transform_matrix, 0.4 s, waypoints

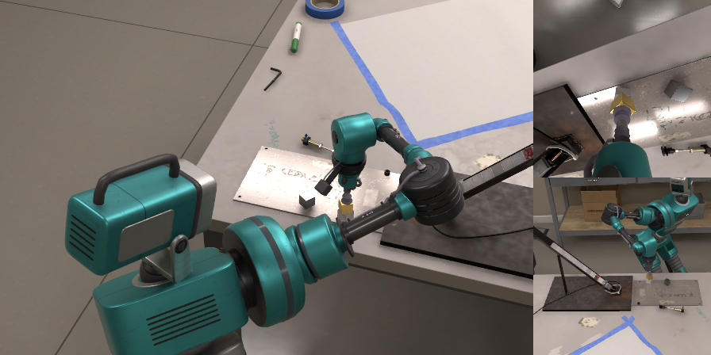R 282 -470 53, 0 0 -100, 77 64 0, 0. Camera -880 264 1333, 68 -32 -66, -44 -90 -2
matrix: -0.644 0.765 0.003 0.282 0.765 0.644 -0.005 -0.470 -0.006 -0.001 -1.000 0.053; gripper: 0.000

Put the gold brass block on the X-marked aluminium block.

matrix: -0.644 0.765 0.001 0.281 0.765 0.644 -0.003 -0.470 -0.003 -0.001 -1.000 0.051; gripper: 0.040
